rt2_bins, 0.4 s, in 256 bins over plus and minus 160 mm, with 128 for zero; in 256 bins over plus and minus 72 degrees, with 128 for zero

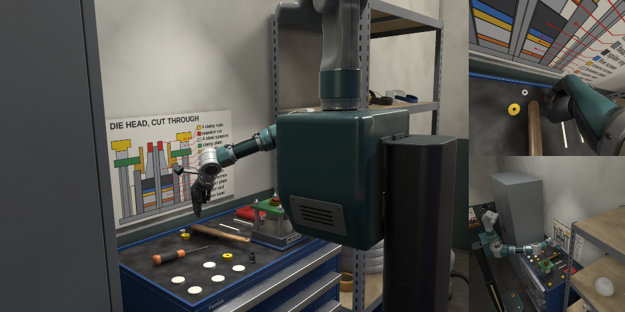R 719 -196 84, 3 7 -100, 90 -44 -1, 4, tips 15 34 125, 16 60 126, 6 44 74, -10 41 66, -21 39 60. Base. Camera -296 634 496, 69 -70 -16, -72 -70 -4

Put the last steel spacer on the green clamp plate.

0 162 149 103 136 124 106 210 128 121 128 127 135 128 128 128 128 128 128 128 128 128 128 128 128 128
